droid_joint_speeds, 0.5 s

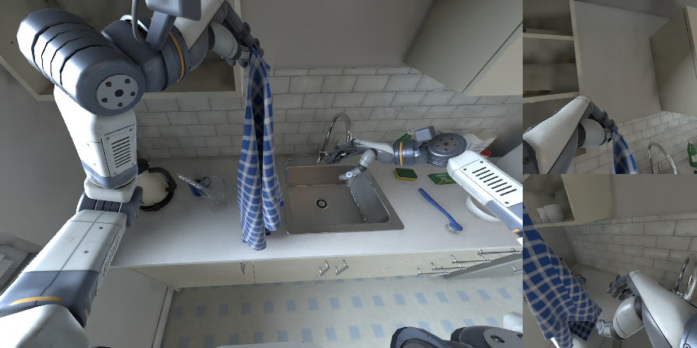R joints 36 72 -34 90 125 -56 -7, 458 -239 1295, -13 70 -70, 96 27 9, 50, tips 15 14 124, 21 79 126, 4 79 126, -12 80 122, -28 81 109. L joints 65 18 -23 126 36 -83 58, 459 -7 1575, 49 -67 -57, -75 2 -66, 0, tips 13 -46 124, 22 -51 126, 3 -48 126, -13 -47 122, -28 -49 109. Torso joints 872. Head -3 48. Camera 118 -3 1661, 66 -3 -75, -5 -100 0

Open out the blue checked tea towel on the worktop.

[0.00, 0.00, 0.00, 0.00, 0.00, 0.00, 0.00, 0.48, 0.000, 0.000, 0.000, 0.000, 0.000, 0.000, 0.000, 0.000, 0.000, 0.000, 0.000, 0.000, 0.000, 0.000, 0.000, 0.30, 0.00, -0.01, -0.11, 0.11, -0.03, -0.20, 1.00, 0.000, 0.000, 0.000, 0.000, 0.000, 0.000, 0.000, 0.000, 0.000, 0.000, 0.000, 0.000, 0.000, 0.000, 0.000, 0.000, 0.00, 0.00]
